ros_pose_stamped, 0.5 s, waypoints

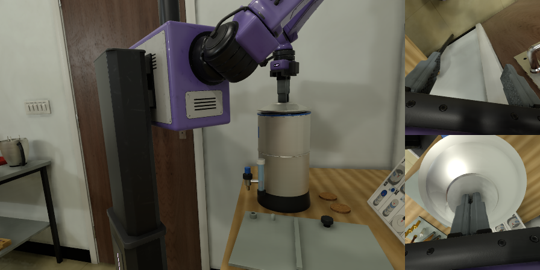R 390 -129 368, 1 0 -100, 98 21 1, 4. L 326 385 312, 0 0 -100, 0 100 0, 94. Base. Camera -271 -642 398, 53 83 -17, 84 -55 -6
right_pose: {position: {x: 0.3904, y: -0.1287, z: 0.3685}, orientation: {x: 0.629, y: 0.778, z: 0.002, w: 0.002}}
right_gripper: {position: 0.0044}
left_pose: {position: {x: 0.3256, y: 0.3849, z: 0.3123}, orientation: {x: -0.001, y: -1.000, z: 0.001, w: 0.001}}
left_gripper: {position: 0.0940}
base: {forward: 0.0000, left: 0.0000, turn_left: 0.000}

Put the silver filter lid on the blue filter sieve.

right_pose: {position: {x: 0.3904, y: -0.1287, z: 0.3585}, orientation: {x: 0.628, y: 0.778, z: 0.002, w: 0.002}}
right_gripper: {position: 0.0000}
left_pose: {position: {x: 0.3254, y: 0.3841, z: 0.3129}, orientation: {x: 0.000, y: -1.000, z: 0.000, w: 0.000}}
base: {forward: 0.0000, left: 0.0000, turn_left: -0.001}
